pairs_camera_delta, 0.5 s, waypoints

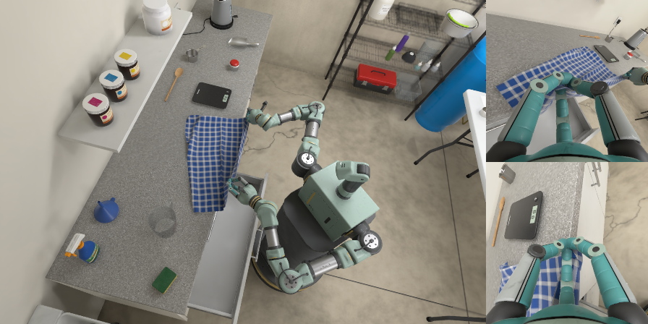R 37 -291 1777, -37 -35 86, 44 75 50, 0, tips 0 -6 147, 6 1 146, -9 4 148. L -53 93 1385, -66 -49 57, 38 -87 -31, 3, tips 0 7 146, 9 6 145, 7 -8 144. Camera 2348, 10 -50 -86

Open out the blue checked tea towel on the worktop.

R: position x=+20 y=+20 z=+30 rotation rx=+0.7 ry=+4.3 rz=-2.1 grip=+40 thumb thumb_x=+0 thumb_y=+29 thumb_z=-21 index index_x=-33 index_y=-17 index_z=-30 middle middle_x=+36 middle_y=-20 middle_z=-32 | L: position x=+5 y=+6 z=+13 rotation rx=-2.1 ry=+0.2 rz=+0.2 grip=+39 thumb thumb_x=+0 thumb_y=-27 thumb_z=-20 index index_x=-37 index_y=+10 index_z=-30 middle middle_x=+24 middle_y=+27 middle_z=-31
